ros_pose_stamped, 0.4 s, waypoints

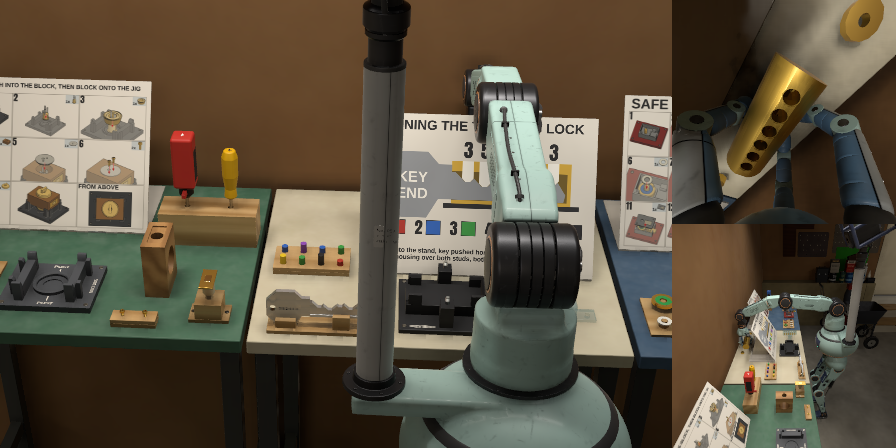R 697 27 20, 0 0 -100, 99 12 0, 45, tips 0 -47 147, 19 11 146, -19 11 145. Base. Camera -1268 193 1163, 85 5 -53, 7 -100 1
pose: {position: {x: 0.6971, y: 0.0273, z: 0.0198}, orientation: {x: 0.663, y: 0.748, z: 0.001, w: 0.001}}
gripper: {position: 0.0448}
thumb: {thumb_x: 0.0000, thumb_y: -0.0467, thumb_z: 0.1467}
index: {index_x: 0.0191, index_y: 0.0110, index_z: 0.1462}
middle: {middle_x: -0.0194, middle_y: 0.0111, middle_z: 0.1455}
base: {forward: 0.0000, left: 0.0000, turn_left: 0.000}

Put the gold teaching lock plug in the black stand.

pose: {position: {x: 0.6909, y: 0.0284, z: 0.1706}, orientation: {x: 0.663, y: 0.748, z: 0.014, w: 0.014}}
gripper: {position: 0.0300}
thumb: {thumb_x: 0.0000, thumb_y: -0.0403, thumb_z: 0.1459}
index: {index_x: 0.0173, index_y: 0.0057, index_z: 0.1447}
middle: {middle_x: -0.0173, middle_y: 0.0058, middle_z: 0.1438}
base: {forward: -0.0001, left: 0.0001, turn_left: 0.000}
